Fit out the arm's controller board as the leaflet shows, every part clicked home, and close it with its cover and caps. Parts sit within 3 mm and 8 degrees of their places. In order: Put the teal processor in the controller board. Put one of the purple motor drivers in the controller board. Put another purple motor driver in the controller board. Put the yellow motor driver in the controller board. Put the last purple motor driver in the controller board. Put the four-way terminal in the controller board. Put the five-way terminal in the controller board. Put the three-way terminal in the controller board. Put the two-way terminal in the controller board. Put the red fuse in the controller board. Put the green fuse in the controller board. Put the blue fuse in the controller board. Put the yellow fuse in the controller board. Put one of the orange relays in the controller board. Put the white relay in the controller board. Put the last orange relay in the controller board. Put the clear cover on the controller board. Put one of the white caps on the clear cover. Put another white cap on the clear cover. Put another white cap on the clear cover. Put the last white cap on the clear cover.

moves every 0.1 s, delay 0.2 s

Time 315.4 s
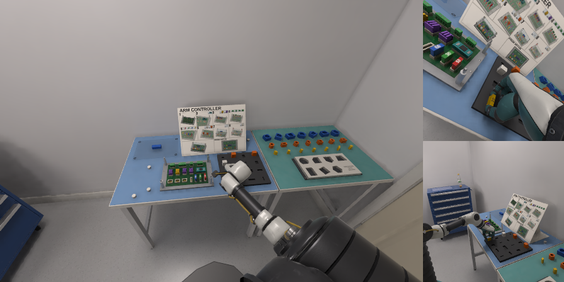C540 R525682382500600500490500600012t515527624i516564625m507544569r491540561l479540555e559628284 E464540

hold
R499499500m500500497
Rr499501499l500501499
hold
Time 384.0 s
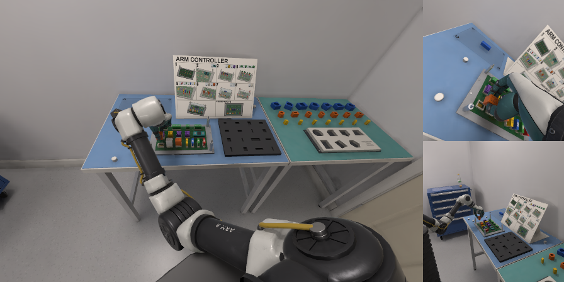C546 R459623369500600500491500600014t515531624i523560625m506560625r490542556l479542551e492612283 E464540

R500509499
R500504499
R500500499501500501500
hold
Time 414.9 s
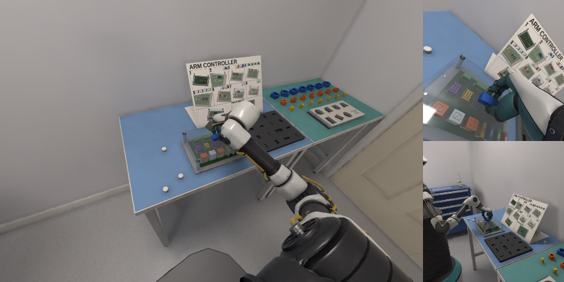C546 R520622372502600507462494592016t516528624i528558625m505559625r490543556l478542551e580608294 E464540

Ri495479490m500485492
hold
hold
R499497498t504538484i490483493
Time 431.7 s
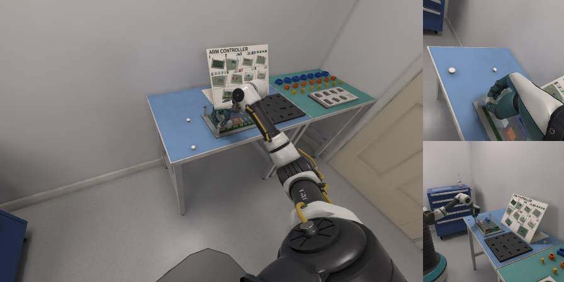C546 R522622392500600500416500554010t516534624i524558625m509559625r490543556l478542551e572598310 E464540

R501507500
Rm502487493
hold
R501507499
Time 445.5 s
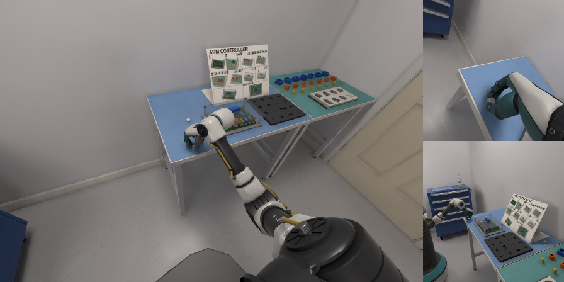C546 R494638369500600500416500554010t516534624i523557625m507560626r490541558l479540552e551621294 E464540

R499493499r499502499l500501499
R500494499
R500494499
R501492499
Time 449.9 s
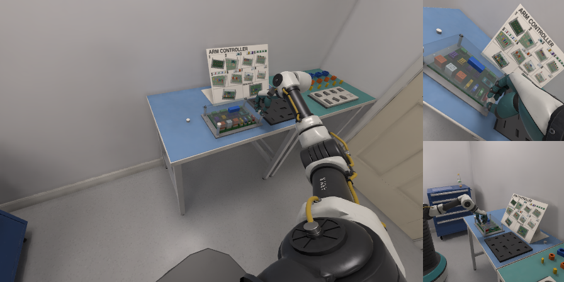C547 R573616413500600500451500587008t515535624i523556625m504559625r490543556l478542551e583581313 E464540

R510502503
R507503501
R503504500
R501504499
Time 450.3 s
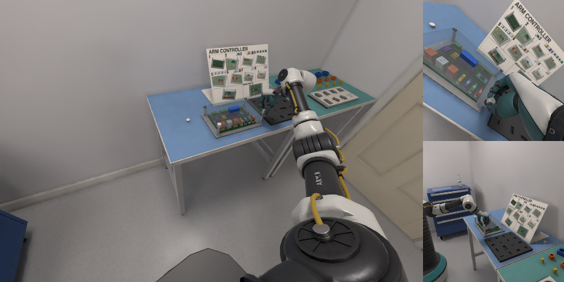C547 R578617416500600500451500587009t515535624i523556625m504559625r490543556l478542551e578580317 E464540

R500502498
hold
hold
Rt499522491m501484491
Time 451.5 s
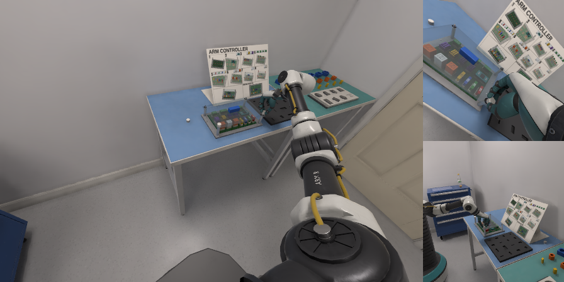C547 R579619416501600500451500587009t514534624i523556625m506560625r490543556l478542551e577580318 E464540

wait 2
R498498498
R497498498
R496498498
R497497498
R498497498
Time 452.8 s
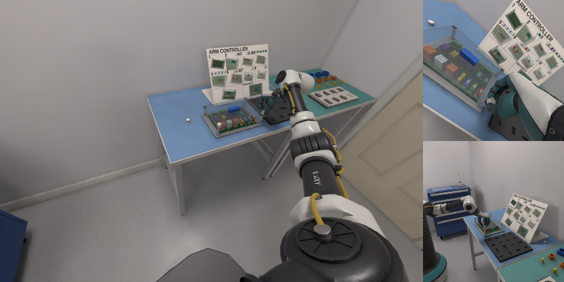C547 R578619417500600500451500587009t514534624i523556625m506560625r490543556l478542551e576580318 E464540

R500499498t501523491
hold
R499499498
R499499497
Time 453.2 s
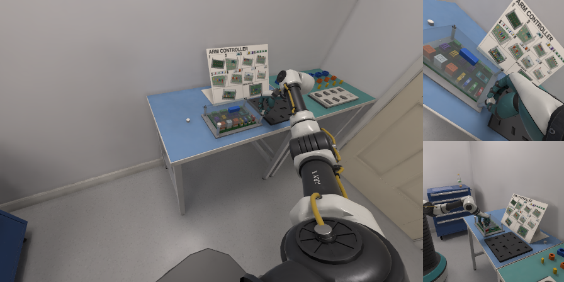C547 R578619417501600500451500587009t514534624i523556625m506560625r490543556l478542551e576580318 E464540

R499500497
R500500497
R500500497
hold
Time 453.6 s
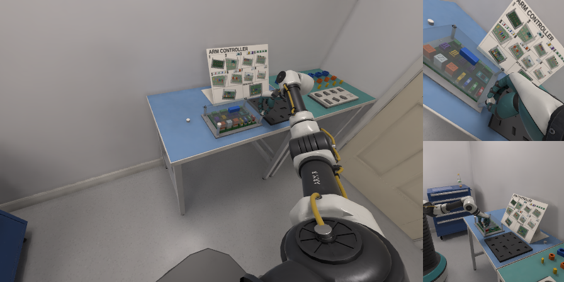C547 R578620417501600500451500587009t514534624i523556624m506560625r490543556l478542551e576580318 E464540

R500500498
R500500498
hold
Rt502523491m499483490
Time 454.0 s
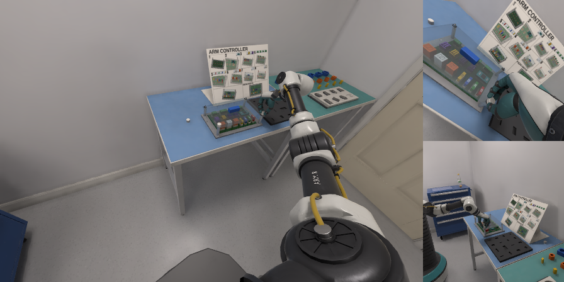C547 R578621417500600500452500587009t514534624i523556624m506560625r490543556l478542551e575580318 E464540

hold
hold
Rt500525490i498491497m503483491
R499500498t499527489i498489496m504483491
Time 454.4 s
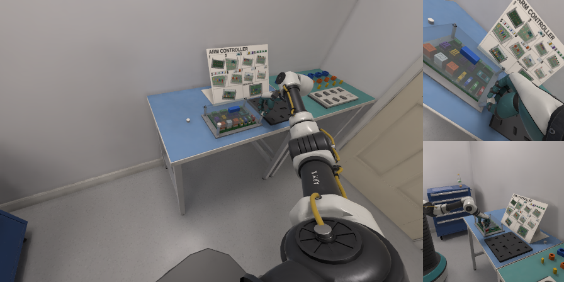C547 R578621417500600500452500587008t516534624i523556624m501557623r490543556l478542551e575580319 E464540

R499503497m502483490
R498506496t500528488m497482490
R499506496
R499506496
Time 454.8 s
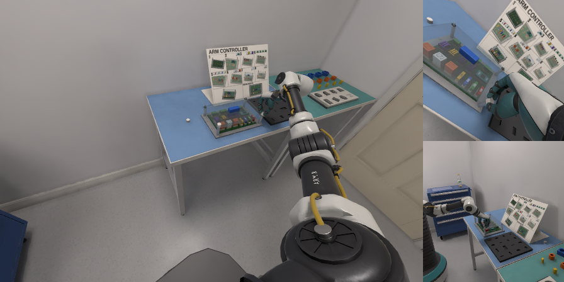C547 R578621417501600501452500587008t514534624i524555625m507559625r490543556l478542551e575580318 E464540

R499507496
Rt505528488i497492496m496482491
hold
R500507496
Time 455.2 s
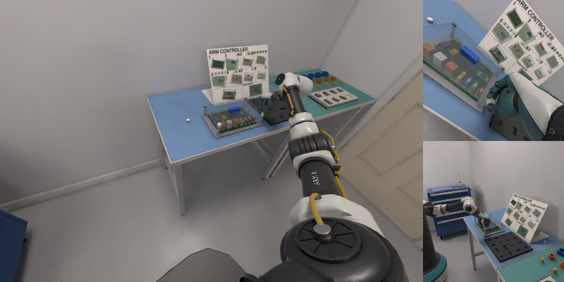C546 R578621418501600501452499587008t512533624i524554624m509560624r490543556l478542551e576581319 E464540

Rt506529488i498493497m499480490
hold
R501506498
R501506498499500500500t506528488i498491497m504482489
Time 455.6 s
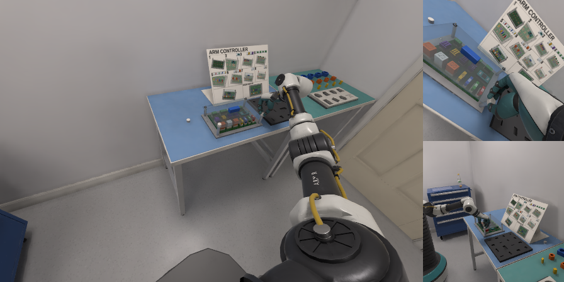C546 R578622417500600501451499587008t512534624i523554624m504560624r490543556l478542551e576581319 E464540

R500506498
R500507498
Rt502527488i497487494m501482489
Ri497485493m500483490
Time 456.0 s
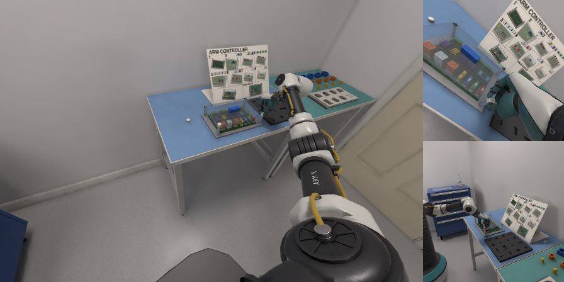C546 R579622418501600501451499587008t515535624i524557625m503558624r490543556l478542551e575581319 E464540

hold
Rt499528488m497484492
R495506493498499501500t501531487i496485494m496487495
hold
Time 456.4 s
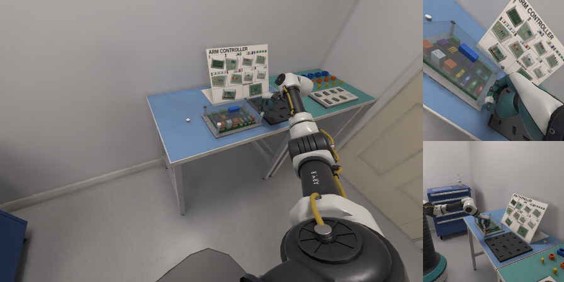C547 R579622418501600502452499588011t518533624i525559625m509558623r490543556l478542551e575580319 E464540

hold
R497505496
R497503496
R497502496t504529487m500486493
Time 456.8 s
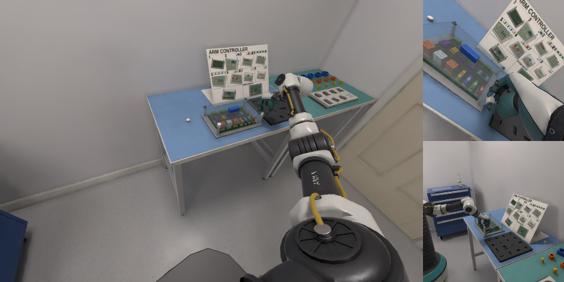C546 R579622418501600501451499587009t515534624i526558625m505558624r490543556l478542551e575581319 E464540

Ri495485494
R497501496
R497500496t505529487
hold
hold
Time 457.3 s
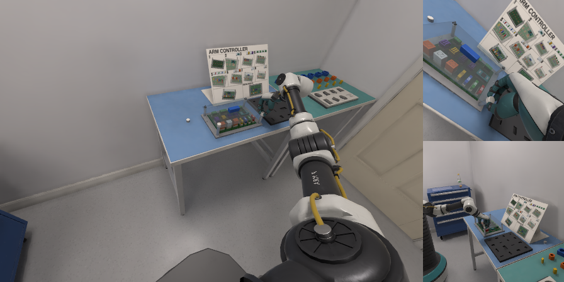C547 R579622417501600501451500587009t515534624i524559626m505558624r490543556l478542551e575580318 E464540

R499498497500500500500
hold
hold
R499498497
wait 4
Rt503520492i497488495m500489495
Rt501506498i499496499m500497499
Rt500499500i500501500m500501500
Rt500497500i500503500m500504500
R500498497t500495500i500506500m500506500
Rt500490500i500511499m500512500r500498503l500499501
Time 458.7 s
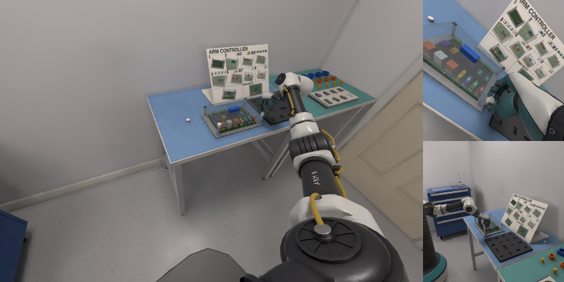C547 R579622417501600500451500587012t515533624i524560626m505559624r490543556l478542551e576580318 E464540

Rt500492501i500509500m501510501r500498506l501498505
Rt500496500i500504500m501505501r500499505l500498504
Rr500500503l501498506
Rm500499500r500500502l500499504
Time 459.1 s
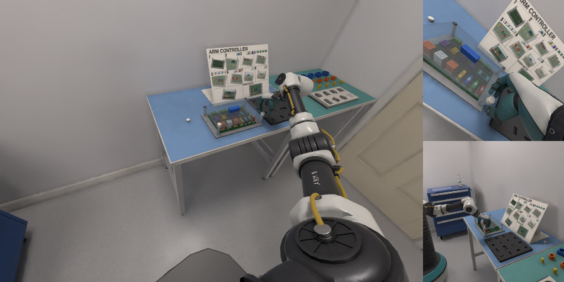C547 R579622417501600500451500587031t515524624i524570625m505570625r490541559l478541552e576580318 E464540

Rr500500502l500499504
Rr500500502l500500502
Rr500500502
Rr500500502
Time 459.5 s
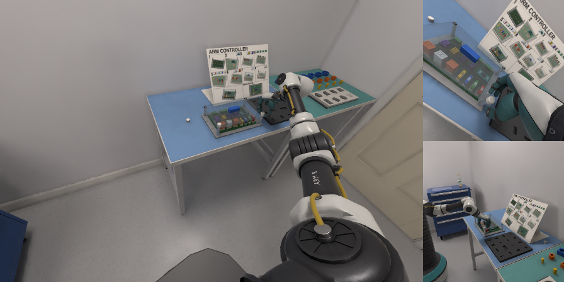C547 R579622417501600500451500587031t515524624i524570626m506570625r490541563l478539559e576580318 E464540

R499497497
R497496497
R497495497r500499501
R498493497
R499492497
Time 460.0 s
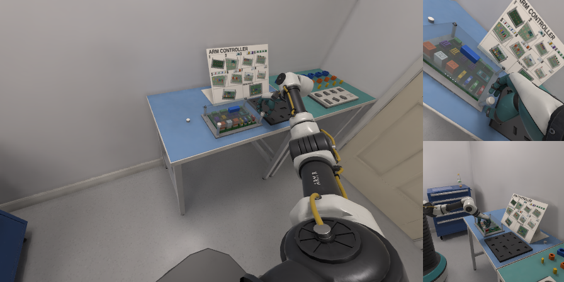C547 R578621417501600500451500587031t515524624i524570626m506570625r490541565l478539559e576580318 E464540

R500491497
R500491497500500501500
R500492497
R497492497
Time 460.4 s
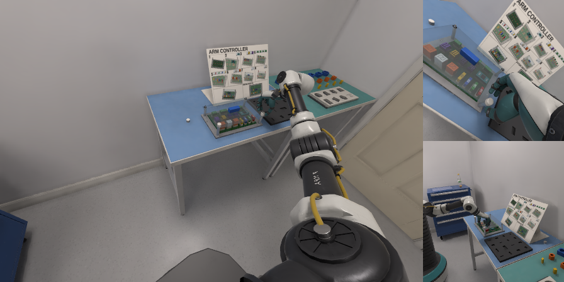C547 R578619417501600500451500587031t515524624i524570626m506570625r490540566l478539559e576580318 E464540

R494491497
R488491497500499500500
R482492496500498500500
R475493496500497500500
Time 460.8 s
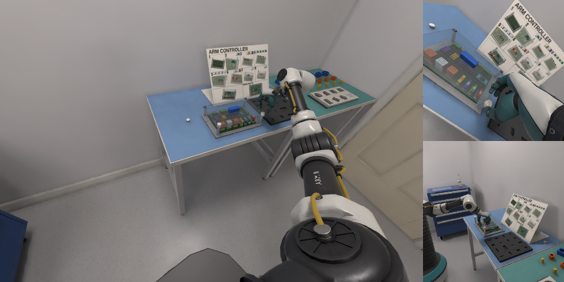C547 R577617416500600500451500587031t515524624i524570626m506570625r490540566l478539559e577580318 E464540

R470494496500496500500
R465495497500497501500
R461497497
R460498497
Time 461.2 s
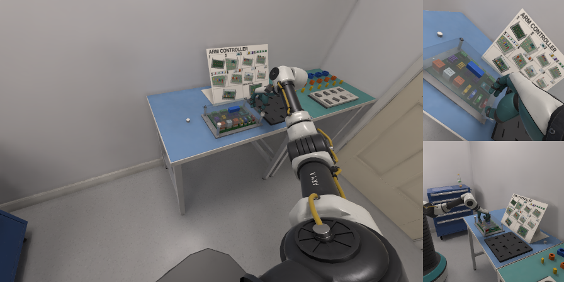C547 R566615416500600500447500585031t515524624i524570626m506570625r490540566l478539559e575582318 E464540

R460498497
R460497497
R460497497
R460498497
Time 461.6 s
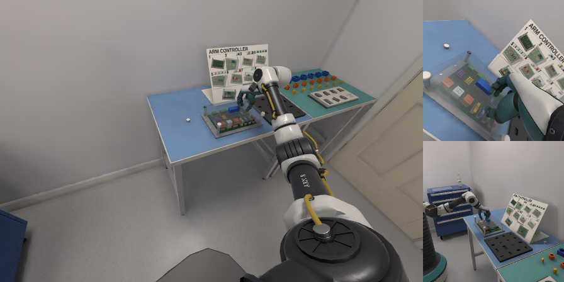C547 R550615416499600500447500585031t515524624i524570626m506570625r490540566l478539559e569587319 E464540

R460499497
R460499496
R460499496
R461498495
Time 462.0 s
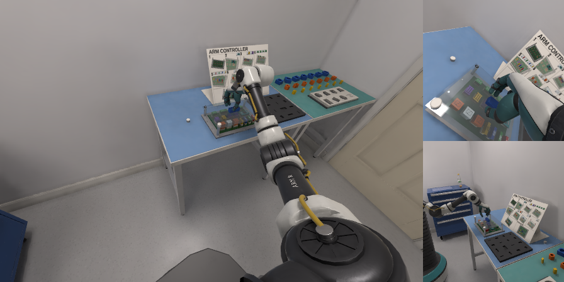C547 R534615415499600500447500585031t515524624i524570626m506570625r490540566l478539559e558591320 E464540

R460498495
R459498496
R459497497
R460497497
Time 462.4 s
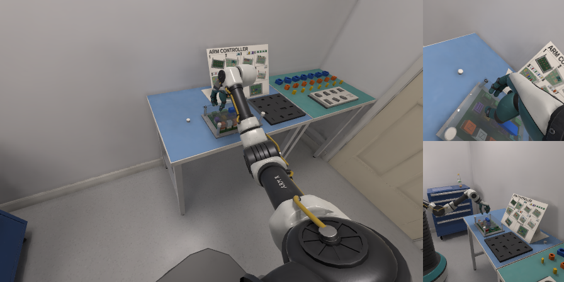C547 R518615414499600500447499585031t515524624i524570626m506570625r490540566l478539559e547594321 E464540

R460497497
R460498497
R462498497
R465503498
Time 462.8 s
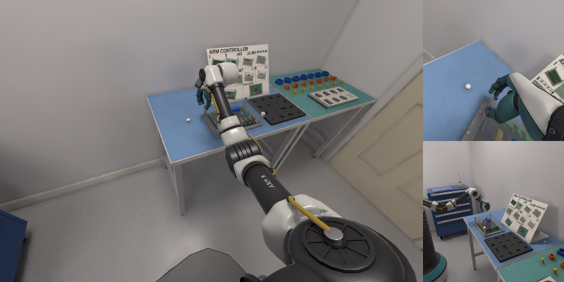C547 R501614414499600500447500585031t515524624i524570626m506570625r490540566l478539559e533594321 E464540

R469512498
R477521498
R484525499500500500500
R489526499
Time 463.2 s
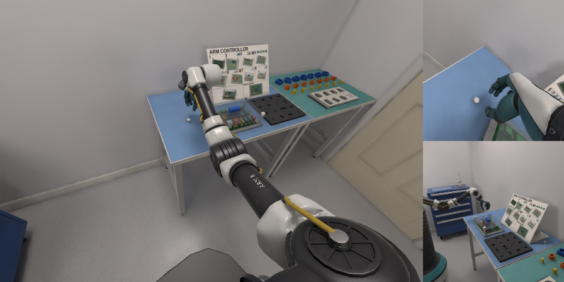C547 R488618414499600500447500585031t515524624i524570626m506570625r490540566l478539559e522593320 E464540

R492524499
R495520498
R498515498
R500510499
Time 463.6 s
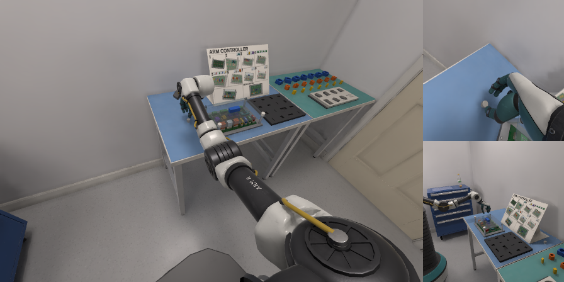C547 R483629414499600499447500585031t515524624i524570626m506570625r490540566l478539559e518594319 E464540

R500506499
R500502499
hold
hold
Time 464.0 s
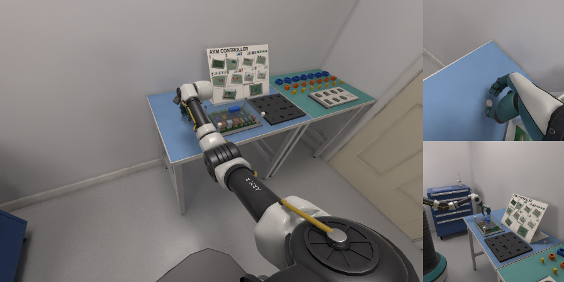C547 R483634414499600500447500585031t515524624i524570626m506570625r490540566l478539559e518595318 E464540

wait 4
R501497499
hold
R500498499
hold
hold
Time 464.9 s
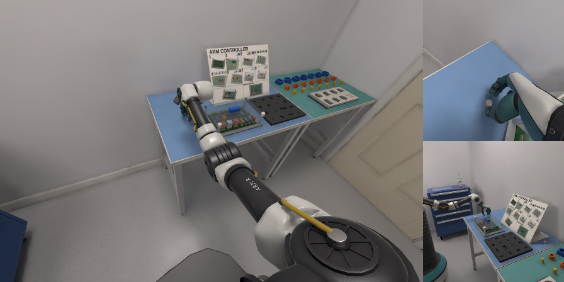C547 R483634414499600500447500585031t515524624i524570626m506570625r490540566l478539559e518595318 E464540

R501499499
R502500499
R502502499501500499500
R502504499
R501505499
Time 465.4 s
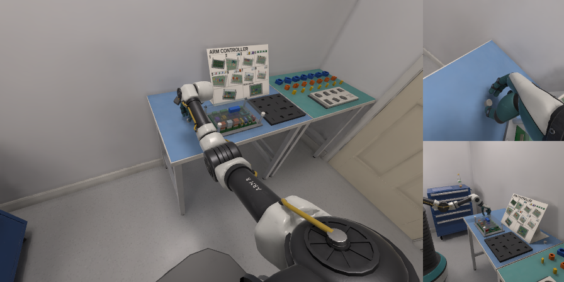C547 R484634415499600500447500585031t515524624i524570626m506570625r490540566l478539559e518595318 E464540

R501504499
R501504499
R500503498
R500501498
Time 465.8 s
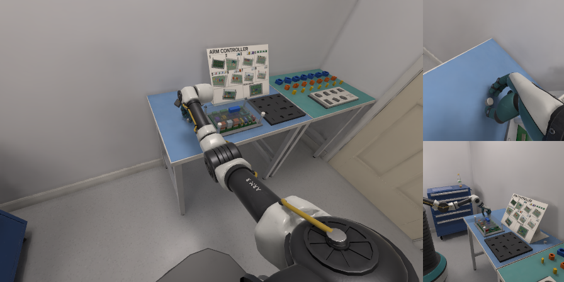C547 R484637415500600500447500585031t515524624i524570626m506570625r490540566l478539559e518595318 E464540

hold
hold
Rt500504500i500494500m500495500
hold
Ri500494500m500495500
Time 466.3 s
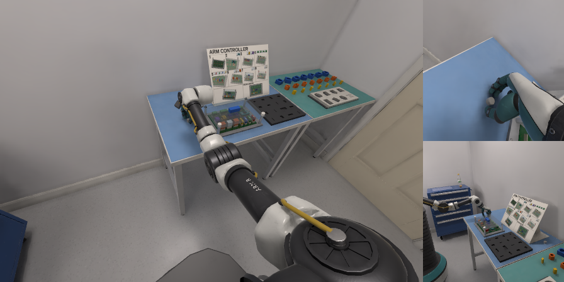C547 R484638415500600500447500585031t515524624i524570626m506570625r490540566l478539559e518595318 E464540

Rt499503501i500494500m500495500
Ri500494500m500495500
Rt500504500i500494500m500495500
Rt500506500i500494500m500495500
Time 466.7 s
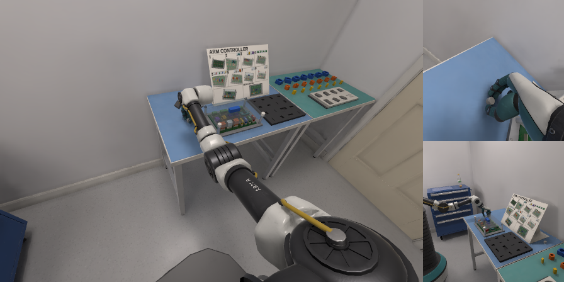C547 R484638415500600500447500585020t515528624i524563626m506564625r490540566l478539559e518595318 E464540

Rt500506500i500494500m500495500
Rt500505499i499497499m500498499
Rt501515495i498493497m500494497r500501498l501500499
Rt503524490i497489494m500490494r500500497l501500497
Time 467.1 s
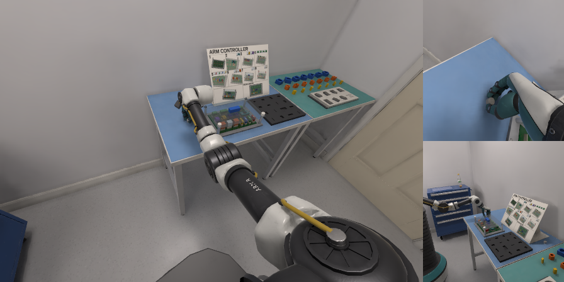C547 R484638415500600500447500585013t515531625i525557626m506559626r490540566l478539559e518595318 E464540

Rt503526489i497487494m499488494
Rr500500497l501500497
Ri497488495r500500497l501500498
R500497499t503523491l500500498
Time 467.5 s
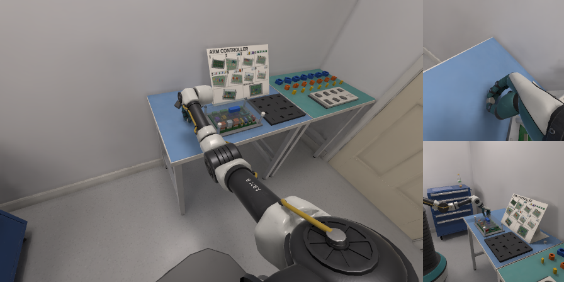C547 R484638415500600500447500585010t515533624i524556625m506559625r490540563l479539557e518595318 E464540

R500495499r500500497l500500498
R500493499
R500492498t502523491r500501497l500501498
R500492498
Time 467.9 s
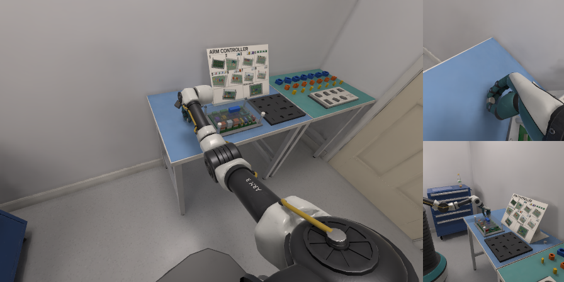C547 R484638415500600500447500585009t515534624i524556625m505559625r490540560l479539554e518595318 E464540

R500492498
R501489499r500501498l500501499
R501484499
R501479499
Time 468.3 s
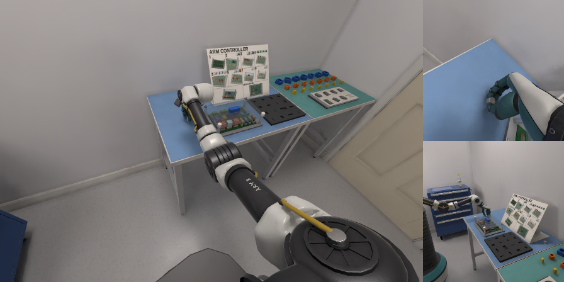C547 R484636415500600500447500585009t515534624i524556625m505559625r490541558l479540552e518595318 E464540

R501475498r500502499l500501499
R502473499
R503473500
R507476502500498500500
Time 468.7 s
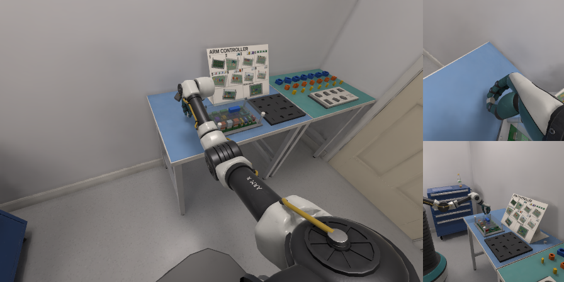C547 R485629415500600500447500585009t515534624i524556625m505559625r490542556l478541551e518594319 E464540

R513480506499496500500
R519484509499495500500
R522486510500494500500
R522489510500495500500
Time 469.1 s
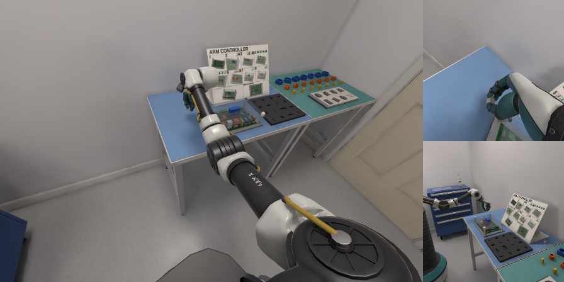C547 R488620417500600500445500583009t515534624i524556625m505559625r490543556l478542551e520590322 E464540

R523491511500496500500
R523493511
R523497511
R519500509
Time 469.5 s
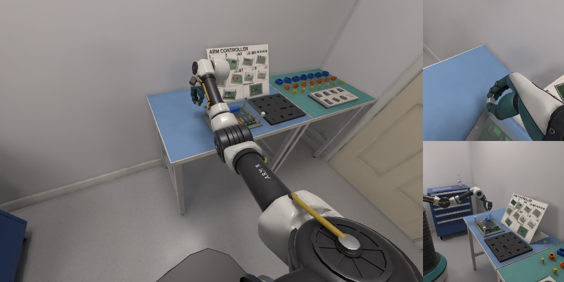C547 R497616422500600499439500579009t515534624i524556625m505559625r490543556l478542551e524582326 E464540

R514503505
R508505502
R503504499
R500503497
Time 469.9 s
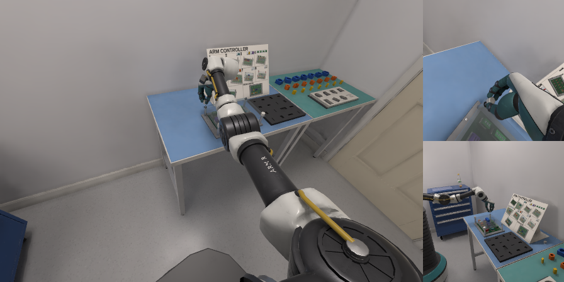C547 R505616426500600499438501579009t515534624i524556625m505559625r490543556l478542551e526575329 E464540

hold
hold
hold
hold
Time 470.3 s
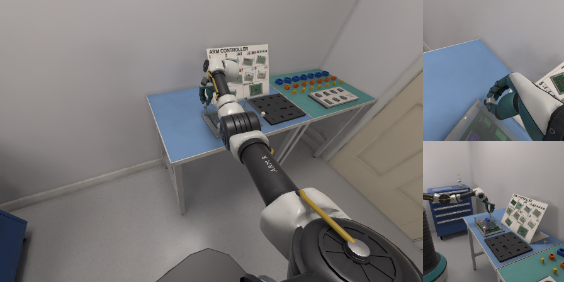C547 R506619426500600499438500579009t515534624i524556625m505559625r490543556l478542551e526574329 E464540

hold
Ri497487495m500487494
R500498496
hold
R500497496
R500497497
hold
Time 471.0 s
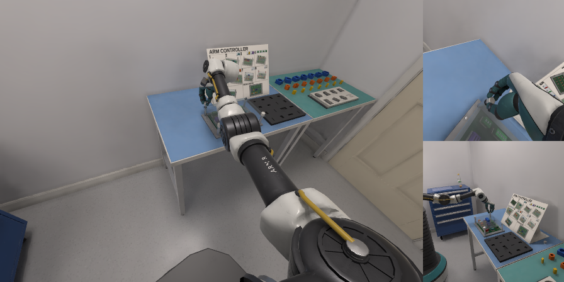C547 R505619426500600499438500579009t515534624i524556625m505559625r490543556l478542551e527575329 E464540

hold
hold
R500498498
Rt501522491m501488493
R500499498
